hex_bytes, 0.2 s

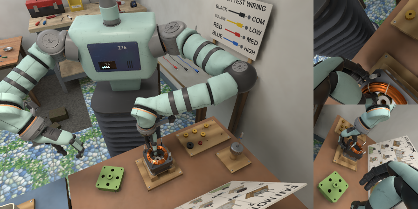R -273 462 326, 0 100 0, 100 0 -7, 30, tips 13 18 104, 20 61 105, 5 61 105. L -39 594 414, 20 84 -50, 34 -54 -77, 17, tips 12 -25 104, 20 -54 105, 5 -54 104. Base. Camera 664, -3 66 75, 100 5 0

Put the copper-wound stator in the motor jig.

8008008008008008009EF800800800800800800800800800800800800800800800C198018178018067E68008007E6800800800800
